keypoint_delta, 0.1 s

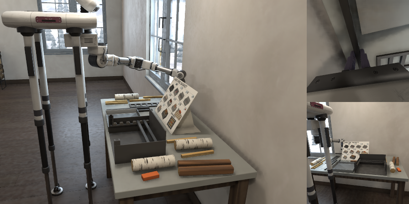R 221 622 1842, 0 100 0, -97 0 -25, 16. Base. Camera 1424, 1 32 95, 100 -2 0

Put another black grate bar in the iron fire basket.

R501437500491499497509499502 B500500500
